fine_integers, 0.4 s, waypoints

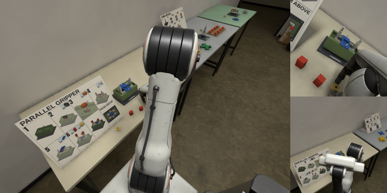R 391 -357 27, 4 -1 -100, 99 -13 4, 9, tips 21 44 176, 22 84 178, 10 63 89, -14 60 79, -31 60 72. Base. Camera -7 96 756, 45 -50 -74, -74 -67 0
39095,-35695,2680,23330,20534,403,857,2084,4397,17607,2237,8424,17764,959,6343,8890,-1403,6023,7925,-3109,5972,7201,0,0,0

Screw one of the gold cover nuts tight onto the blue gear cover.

41457,-35364,7136,24321,19347,397,0,2293,5623,17325,2385,7399,17441,950,6327,8874,-1493,6163,7856,-3054,5969,7185,-3,-7,0
